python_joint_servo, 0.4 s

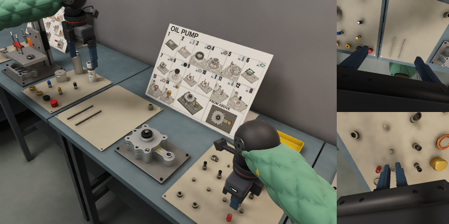R joints 91 60 -88 120 -89 92 -30, 662 -281 819, 0 0 -100, 100 0 0, 14. L joints 97 62 -77 110 99 -106 50, 699 360 983, -1 0 -100, 0 -100 0, 110. Torso joints 460. Base. Camera 251 -380 1388, 62 50 -61, 64 -77 3
right.servo_j([1.586, 1.053, -1.542, 2.094, -1.549, 1.598, -0.531])
right.gripper.move(0.014)
left.servo_j([1.689, 1.077, -1.351, 1.921, 1.735, -1.856, 0.875])
left.gripper.move(0.110)
torso.move(0.460)
base.move(0.000, 0.000, 0.000)

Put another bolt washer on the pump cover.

right.servo_j([1.588, 1.053, -1.541, 2.095, -1.547, 1.601, -0.531])
right.gripper.move(0.011)
